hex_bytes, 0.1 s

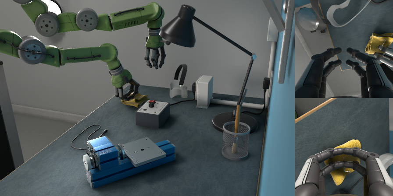R -97 535 1322, 32 91 24, 73 -40 55, 0, tips 18 -7 131, 18 4 131, -18 6 130, -18 -7 130. L 25 420 1445, 0 100 0, -61 -1 -79, 12, tips 18 14 146, 18 -14 147, -18 -14 146, -18 14 146. Camera 555, -1 38 92, 100 4 0

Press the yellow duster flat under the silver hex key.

800800800800800800FFF8007A780D80086781A80085E8148007A2814800800800800800800E68800800800800800800800800800800800800
